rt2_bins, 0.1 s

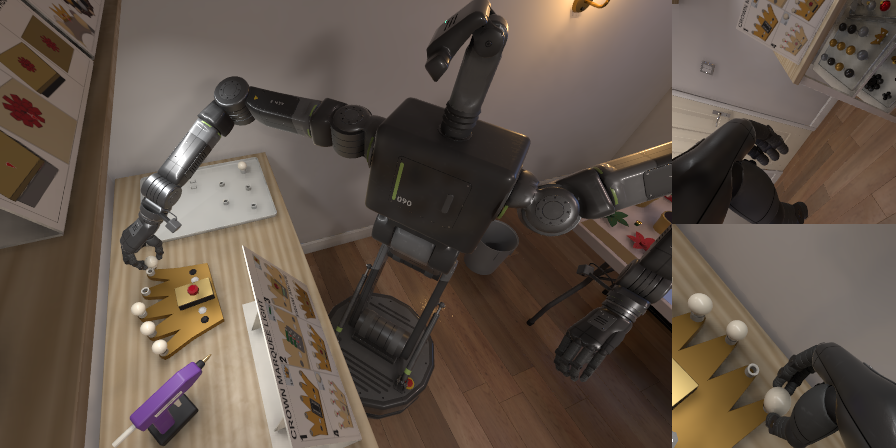R 426 -600 94, 0 0 -100, 95 -32 0, 27, tips 15 24 124, 24 66 126, 6 65 125, -10 43 56, -22 42 51. L 114 433 162, 35 27 -89, -77 63 -11, 60, tips 15 -9 124, 21 -84 125, 4 -84 125, -12 -85 122, -27 -84 111. Base. Camera 632 90 896, -58 -31 -75, -53 85 5

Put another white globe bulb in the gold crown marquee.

0 140 132 127 129 128 130 223 128 128 128 128 128 128 128 128 128 128 128 128 128 128 128 128 128 128 128 128 128 96 128 128 128 128 128 128 128 128 128 128 128 128 128 128 128 128 128 128
